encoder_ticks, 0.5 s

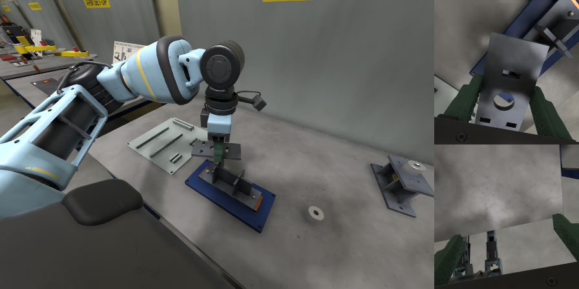R joints 20 133 36 113 137 -90 41, 383 -295 285, 0 0 -100, 0 -100 0, 110. L joints 129 46 -81 115 103 -103 10, 442 204 140, -2 2 -100, -88 -48 1, 58. Torso joints 359. Base. Head 34 42. Camera 200 47 417, 61 42 -67, 56 -83 0
2279,3562,2463,3337,3605,1026,2519,110,3516,2576,1130,3361,3222,878,2158,58,359,0,0,2048,2435,2527

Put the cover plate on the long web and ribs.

2279,3561,2463,3338,3605,1027,2520,110,3498,2495,1138,3376,3203,905,1929,48,359,0,0,2048,2435,2527
